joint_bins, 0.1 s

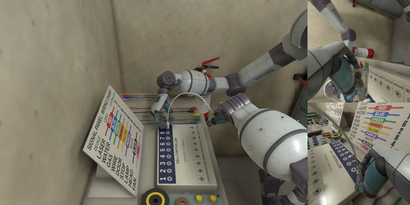R joints 44 23 -21 88 73 -79 -7, 686 -81 50, -37 45 -82, 76 65 2, 1, tips 22 43 132, 27 72 135, 9 56 79. L joints 88 58 -89 129 96 -36 -82, 498 19 169, 50 -40 -77, 63 78 0, 1, tips 24 -43 133, 28 -72 135, 8 -56 78. Torso joints 530. Base. Camera 703 747 761, 5 -83 -56, -100 -4 -3

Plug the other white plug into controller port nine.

128 128 128 128 128 128 128 0 128 128 128 128 128 128 128 128 128 128 128 128 128 128 128 128 1 128 128 128 128 128 128 128 128 128 128 128 128 128
